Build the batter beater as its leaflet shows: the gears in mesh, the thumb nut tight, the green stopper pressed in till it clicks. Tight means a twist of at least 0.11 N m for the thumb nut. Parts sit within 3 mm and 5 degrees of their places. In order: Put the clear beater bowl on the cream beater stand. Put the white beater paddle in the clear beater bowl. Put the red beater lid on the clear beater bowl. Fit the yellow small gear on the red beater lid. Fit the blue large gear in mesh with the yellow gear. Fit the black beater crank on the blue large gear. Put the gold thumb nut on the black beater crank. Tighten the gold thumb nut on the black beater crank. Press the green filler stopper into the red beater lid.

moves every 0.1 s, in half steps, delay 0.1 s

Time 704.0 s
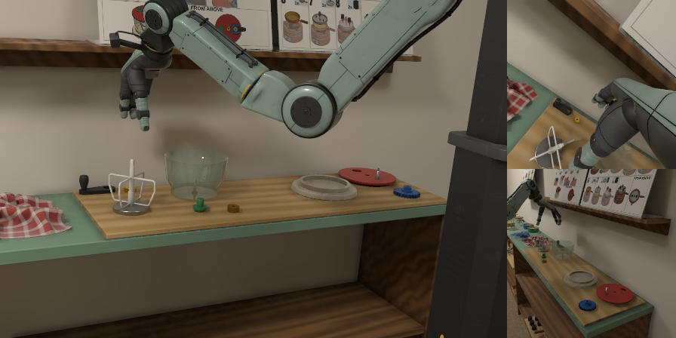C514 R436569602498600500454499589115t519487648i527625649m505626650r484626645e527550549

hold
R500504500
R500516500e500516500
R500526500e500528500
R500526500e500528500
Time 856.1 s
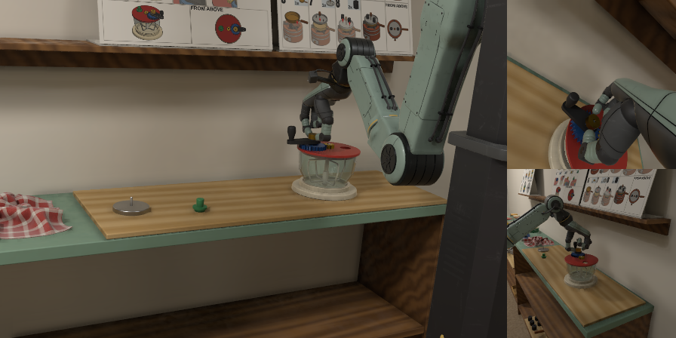C514 R540585652498600502462498593021t521528629i523584630m508552582r487550573e577572552

Rm500501505r500498505
Rr500499504
Rm499500502
hold
R500496500m500500501
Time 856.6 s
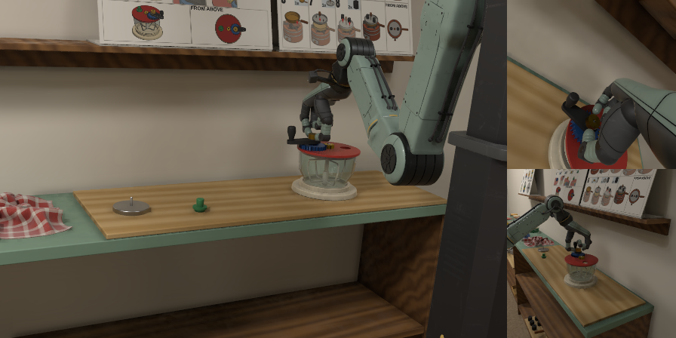C514 R540585652498600502462498593021t522529628i522584631m508553589r487549579e577572552

R503482499498502499500
R499466497t500502501i500498500
R489458488t500501500
R473460475t501505499i501495498m500500498r500500499
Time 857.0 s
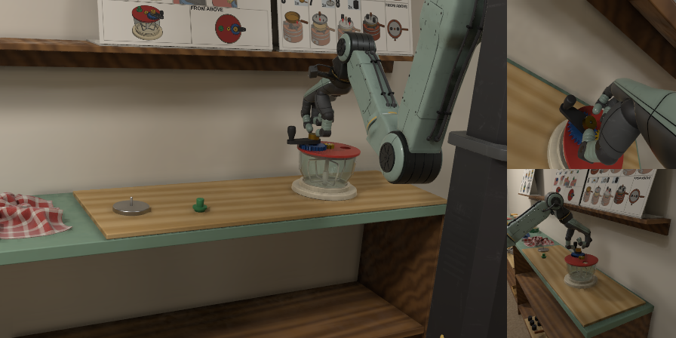C514 R540581652498600501463498593020t522529629i522584631m508553590r487549579e576571554

R447468457498498499500t500502500i500498500m499500500r500500501
R424482442t500502499i500497499m500500499r500499500
R414504435500496500500t500505498i501494498m500500497r500500497
R414524435t500498500i500499500m500500501r500500501
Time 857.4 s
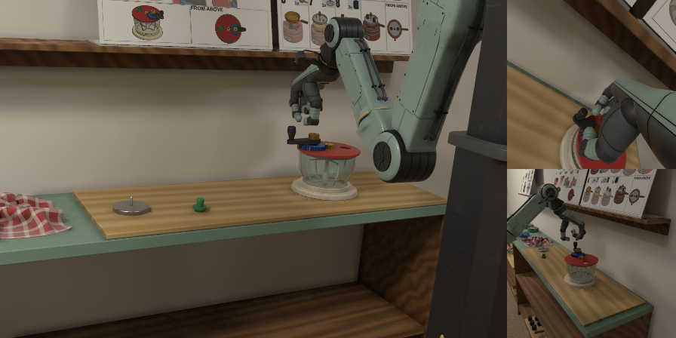C514 R527574641499600501462498593014t522533628i523580630m508553588r487548579e572571551

R417542437497496501500t500498501i500502501r500500501
R422554440497496501500r500500502
R426562445499496502500
R426564448499496502500
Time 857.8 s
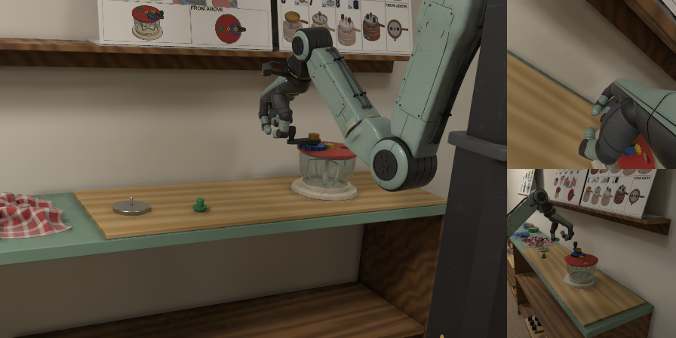C514 R509584628499600501460499592015t522532628i523580630m508553590r487548580e572573543

R427566444499496502500
R427566439499496502500
R427562437499496502500
R425554435501496503500
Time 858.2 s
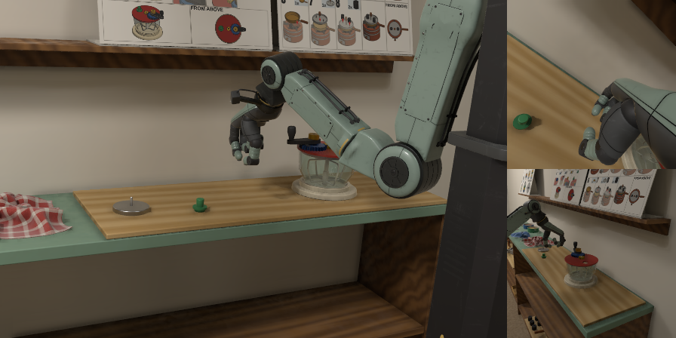C514 R493599615499600500457500590015t522532628i523580630m508553590r487548580e572573538

R427552437
R432550443499498502500
R450540459
R469530474499498502500
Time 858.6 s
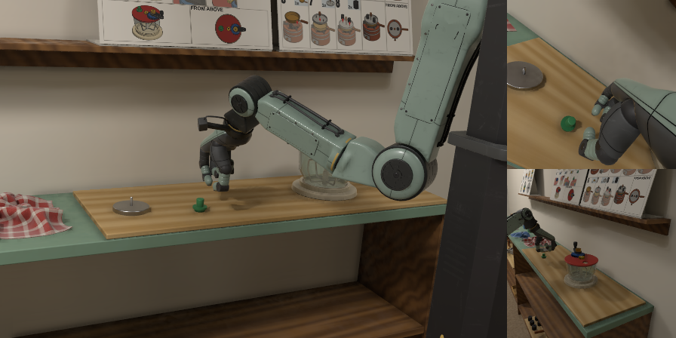C514 R478610602499600500456500590015t522532628i523580630m508553590r487548580e569573537

R489516488
hold
hold
R500500500
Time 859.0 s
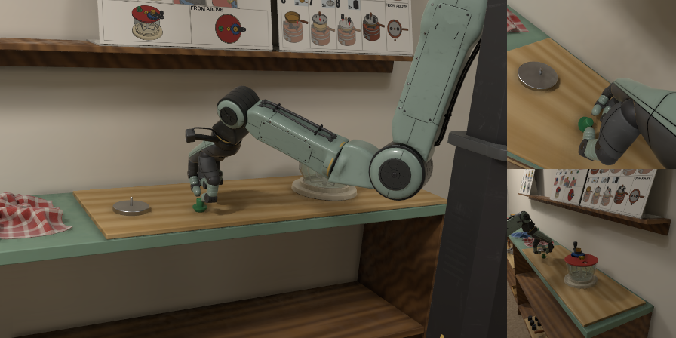C514 R475613600498600500455500589015t522532628i523580630m508553590r487548580e569573536

R499504502
R496518502
R496526502502498501500
R497518501
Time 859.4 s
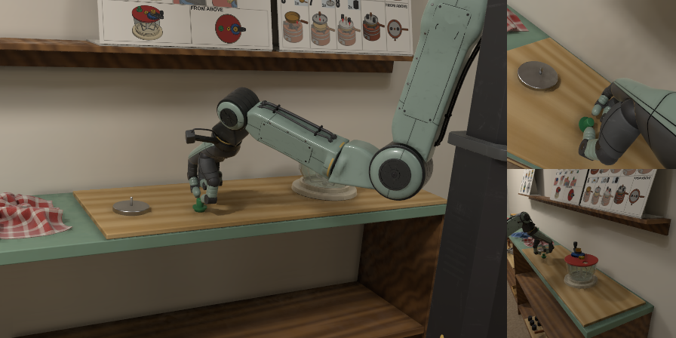C514 R475615600498600500455500589015t522532628i523580630m508553590r487548580e569573536

R500506500
hold
Rt500502500i500499500
Rt500505500i500496500
hold
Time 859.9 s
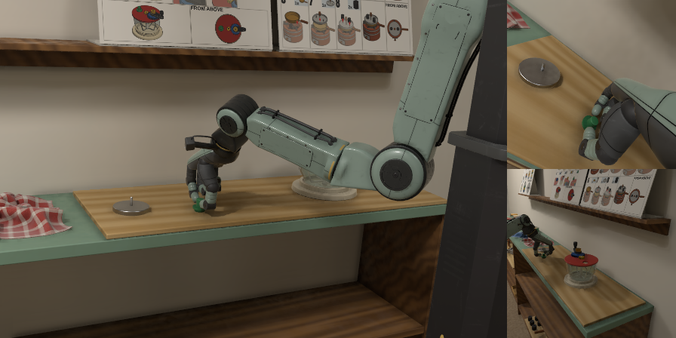C514 R474617600498600500454499589014t522533628i523579630m508553590r487548580e569573536

Ri500496500
Rt500502500i501496500
Ri501496500
Rt499502500i500496500
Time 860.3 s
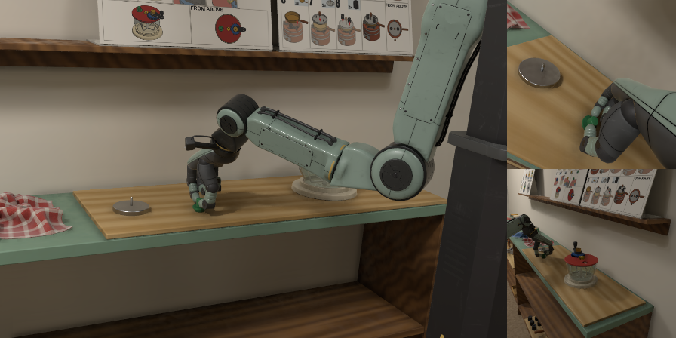C514 R474617600498600500454499589007t523538628i524574630m508553590r487548580e569573536

Rt500502500i500496500
Rt500498500i499500500
Rt501502498i501497498m500500498r500500499
Rt501506497i501494497m500500496r500500496
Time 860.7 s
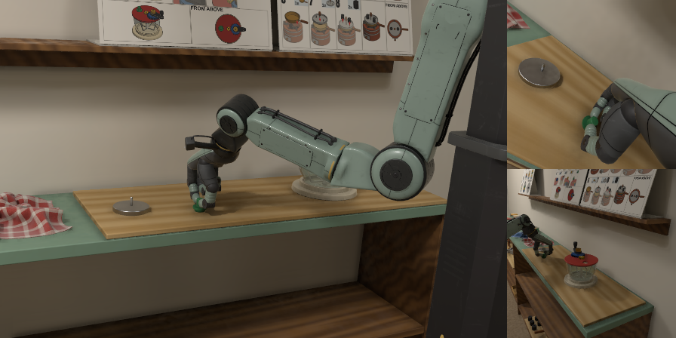C514 R474617600498600500454499589006t522537629i524572630m508553590r487548580e569573536

Rt501508497i502493497
Ri501494497m500500496r500500496
R502496501t501508497i501493497m500500496r500500497
R508484506m500500496r500500497
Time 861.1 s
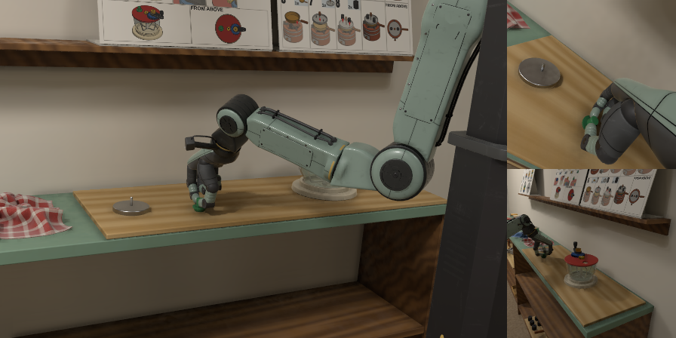C514 R474617600498600500454499589003t523540628i525571630m508553585r487548575e569573536

R523472513i501492497m500500496r500501497
R549462528m500500496r500501497
R573456539
R585456545m500501497r500501497
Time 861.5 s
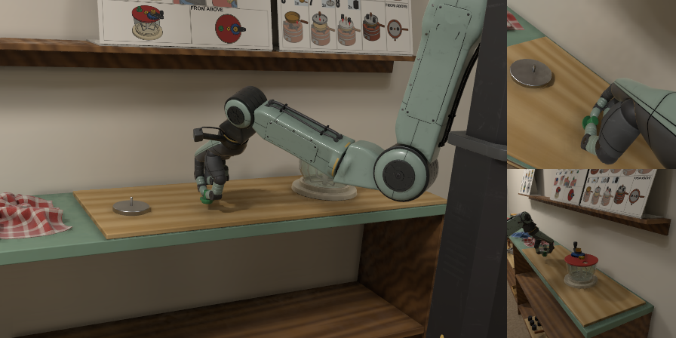C514 R480611603498600500454499589003t523540628i524570630m508553580r487549571e572574536

R590460546501500498500
R590460546503500499500
R591458544m500501499r500502499
R593454541
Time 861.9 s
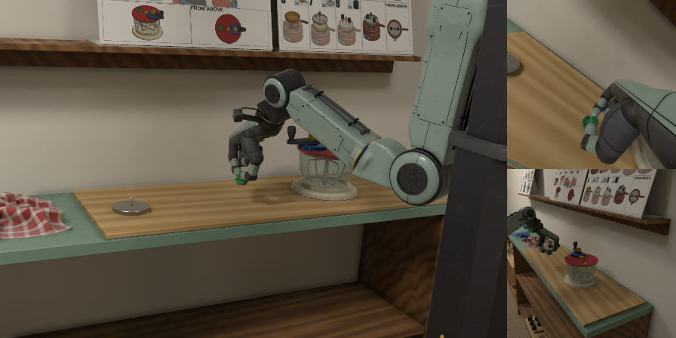C514 R502601614497600501454497589003t523540628i524570630m508554577r487550568e580574532

R595450537
R595452535501502498500
R591452537
R587452546503500499500
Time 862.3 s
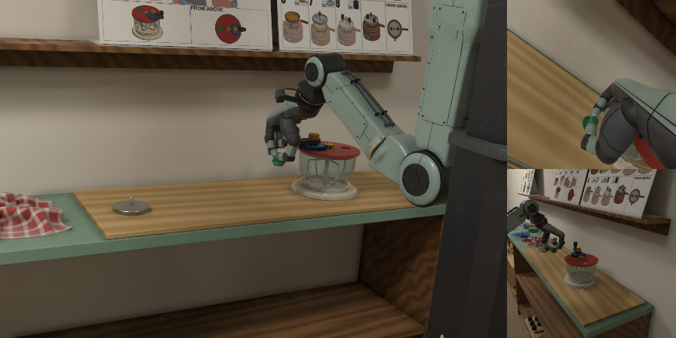C514 R523590622496600502455497589003t523540628i524570630m508555576r487552568e582574531

R586456558
R584466568
R580476575
R576486580
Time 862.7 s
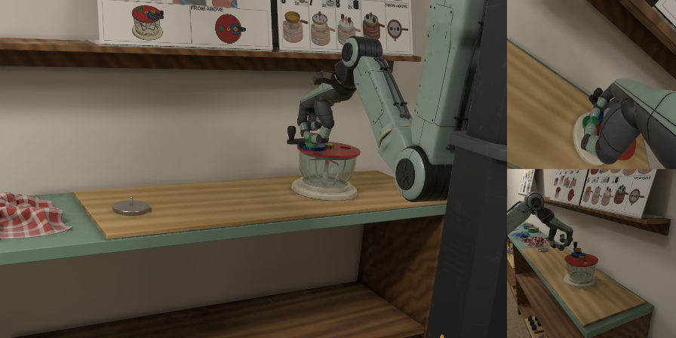C514 R541581636496600503454495589003t523540628i524570630m508555576r487552568e580574541

R573494585
R569500584
R560504579503500499500
R544510561
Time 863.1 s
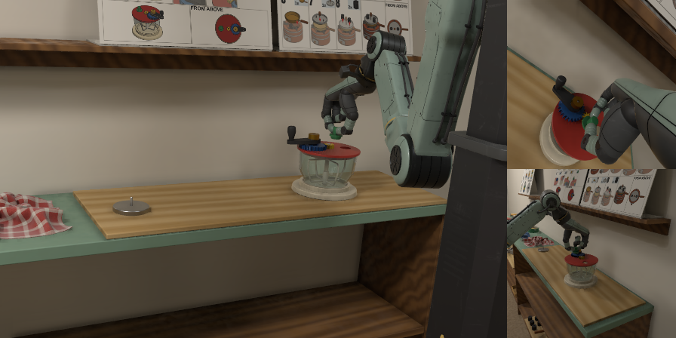C514 R557580654496600503454496589003t523540628i524570630m508555576r487552568e582571556

R526514537
R511510517
hold
Rt500507498
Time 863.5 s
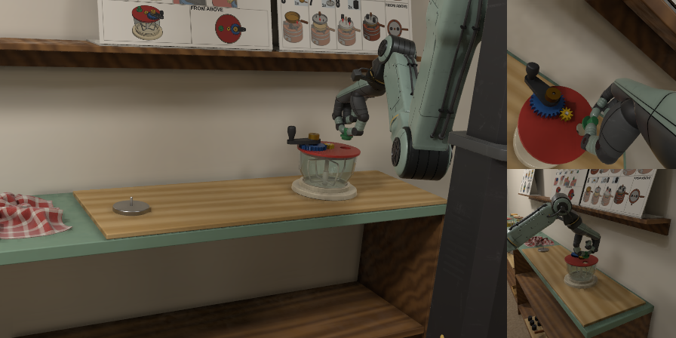C514 R562583661496600503454495589003t523540628i524570630m508555576r487552568e583570559

hold
hold
R501504498503502499500
R499510497
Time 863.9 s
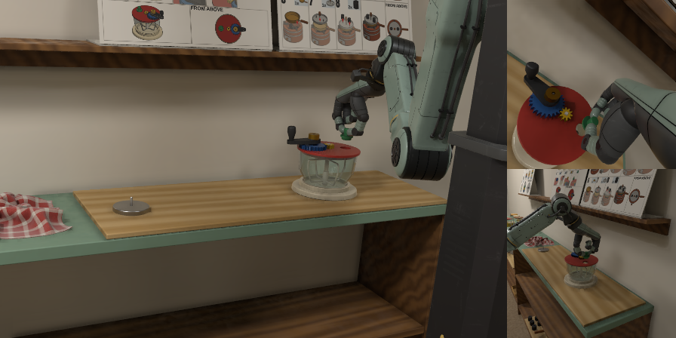C514 R562583661496600504454495589004t522540628i524570630m508555576r487552568e583570558

R499512497503500499500
R500510500504498501500
R500510500504500501500
R500512500504500501500
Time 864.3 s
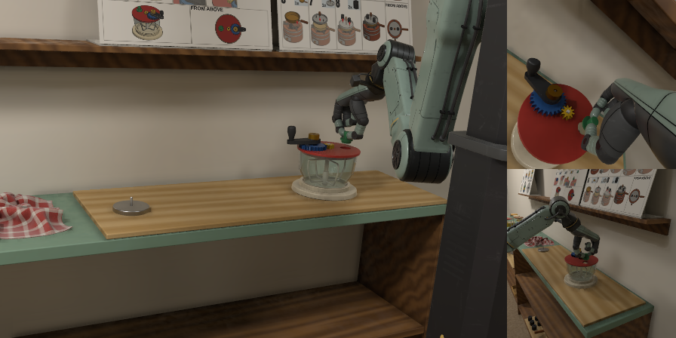C514 R562585661496600507454492589004t522540628i524570630m508555576r487552568e583571555

R500512500
R501510498
R501510498
R500508500
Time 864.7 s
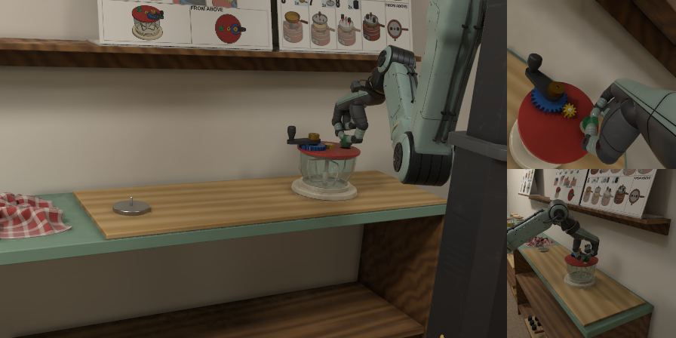C514 R562588661496600508454491588004t522540628i524570630m508555576r487552568e583572553

R500506500
R500508500
hold
hold
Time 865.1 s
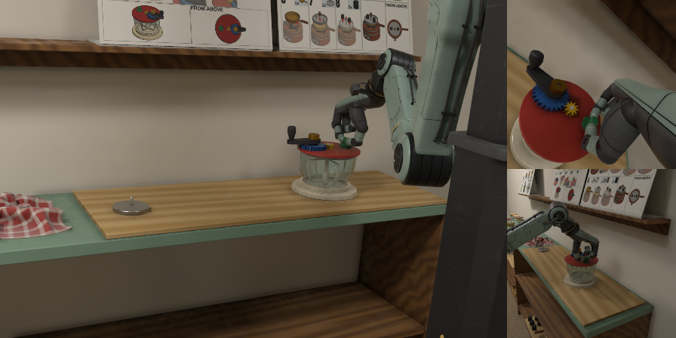C514 R562589661496600508454491588004t522540628i524570630m508555576r487552568e583572552

hold
R500502500
R500506500
R500508500
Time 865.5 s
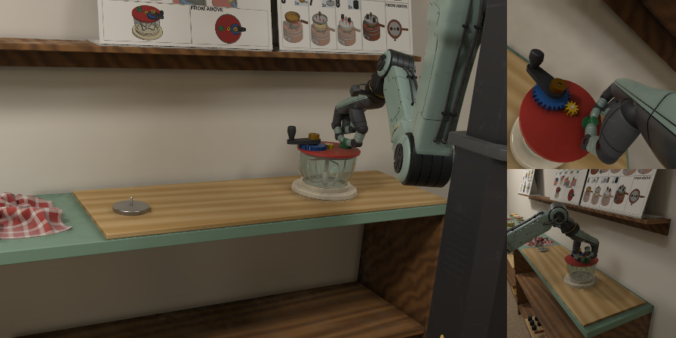C514 R562589661496600508454491588004t522540628i524570630m508555576r487552568e583572552

R500510500
hold
hold
hold
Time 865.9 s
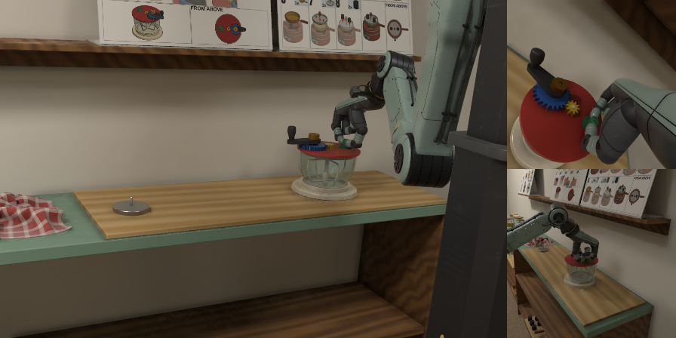C514 R562590661496600509454491588003t522540627i524570630m508555576r487552568e583572552

hold
R499500502
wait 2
R500502500
hold
R500500500
hold
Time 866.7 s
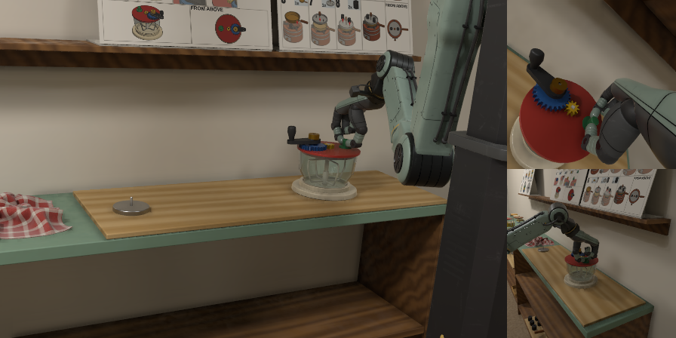C514 R562590661496600508454491588003t522540628i524570630m508555576r487552568e583572552

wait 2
Rt501506498i501493496
Rt500502500i500497499
Rt500499500i500501500
hold
Rt500499500
Rt500499500i500501500
Rt500497500i499503500
Rt500493500i499508499m500499503r500499503
Rt500493501i499508500m500499507r500498506
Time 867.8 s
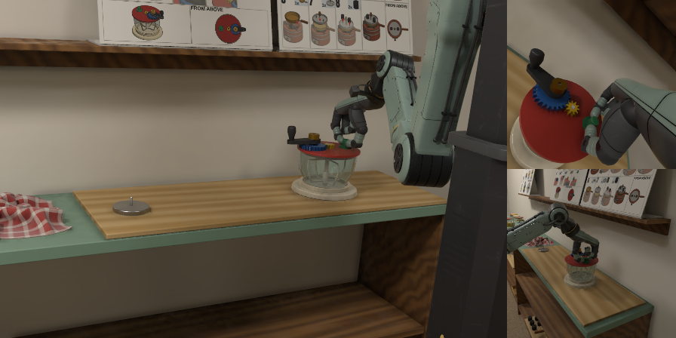C514 R562590661496600508454491588008t522537628i524573631m508555576r487552568e583572552

Rt500497500m500500507r500499506
Rm500500507r500499506
Rt501501500m500499506r500498505
Rm500499505r500498504
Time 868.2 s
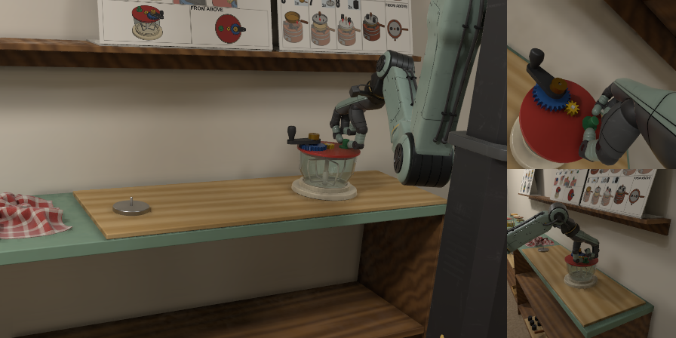C514 R562590661496600508454491588017t522531628i523581630m508554584r487550575e583572552

Rr500499503
hold
R500498500
R503488499
